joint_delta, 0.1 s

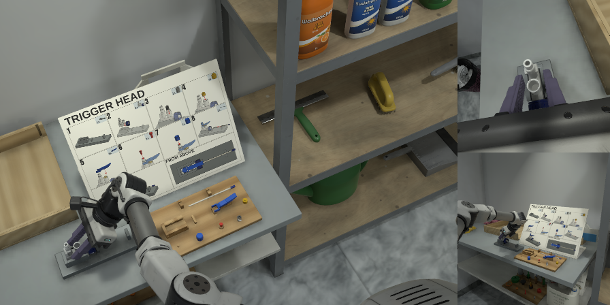R joints -68 102 117 59 113 81 -104, 684 595 60, -23 71 -67, 95 31 0, 30. Torso joints 554. Base. Camera -91 262 1422, 59 -4 -80, -12 -99 -4

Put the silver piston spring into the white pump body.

R497513493503493507509500 B500500500
